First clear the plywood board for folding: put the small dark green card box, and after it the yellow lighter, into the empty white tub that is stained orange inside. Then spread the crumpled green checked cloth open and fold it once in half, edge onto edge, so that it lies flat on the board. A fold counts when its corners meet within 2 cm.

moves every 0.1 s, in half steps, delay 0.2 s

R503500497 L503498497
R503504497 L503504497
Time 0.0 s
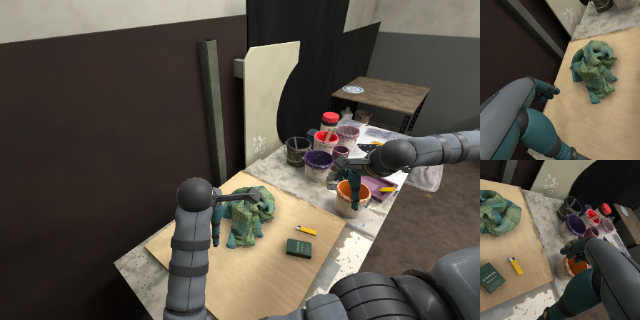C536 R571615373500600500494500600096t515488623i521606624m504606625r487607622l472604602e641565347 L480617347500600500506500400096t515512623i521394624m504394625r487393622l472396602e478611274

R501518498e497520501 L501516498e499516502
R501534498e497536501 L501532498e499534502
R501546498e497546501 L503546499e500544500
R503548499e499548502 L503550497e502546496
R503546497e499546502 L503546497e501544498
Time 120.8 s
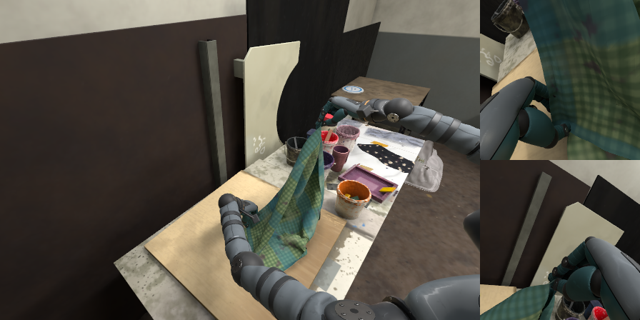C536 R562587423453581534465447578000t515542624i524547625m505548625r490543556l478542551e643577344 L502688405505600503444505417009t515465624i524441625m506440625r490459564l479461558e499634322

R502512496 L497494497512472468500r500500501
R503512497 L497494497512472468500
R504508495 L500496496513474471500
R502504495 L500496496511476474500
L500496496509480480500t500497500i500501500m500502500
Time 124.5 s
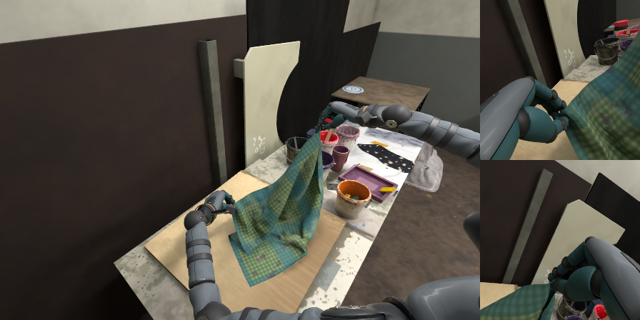C536 R562590423453581534465447578000t515542624i524547625m505548625r490543556l478542551e644578345 L486658397544583534508534406000t516456623i524444625m506446624r490457556l478458551e482635295

hold
hold
L501500498
hold
hold
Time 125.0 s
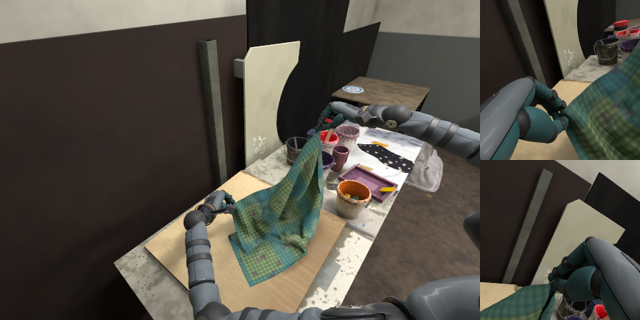C536 R562591423453581534465447578000t515542624i524547625m505548625r490543556l478542551e644578345 L486658397544583534508534406000t516456623i524444625m506446624r490457556l478458551e483635295

hold
hold
hold
hold
R505488485501502498500 L496470489500500504500
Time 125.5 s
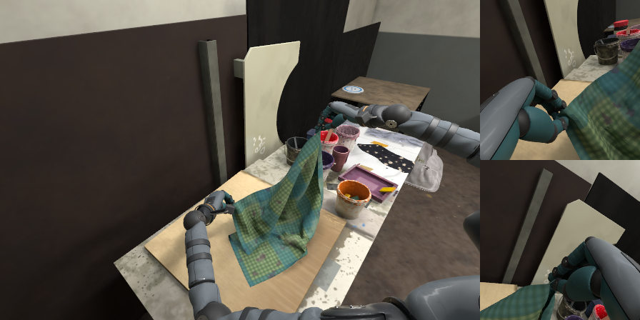C536 R562590423453581534465447578000t515542624i524547625m505548625r490543556l478542551e644578345 L486658398544583534508534406000t516456623i524444625m506446624r490457556l478458551e483635295

R508474473501504498500 L489438480499500508500
R510462463502504496500 L483412473500500511500e471452485
R510456456500504496500 L482400470501500513500
R511454455500506496500 L481396470501500513500
R511452455500506496500 L479396469499500513500
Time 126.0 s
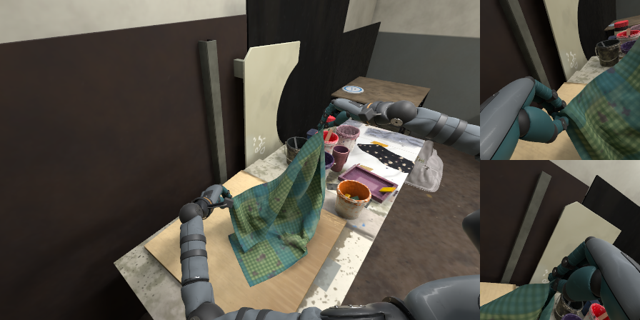C536 R563585417456582536466448578000t515542624i524547625m505548625r490543556l478542551e647573341 L482644394538586534506534406000t516456623i524444625m506446624r490457556l478458551e477626291

R511452455501506494500 L480396467499500513500
R512452453501506494500 L480398467501502513500
R511452450498506495500 L480398465501502513500
R511454450498506495500 L479400463501500513500
R512456448501506494500 L477400457501500513500
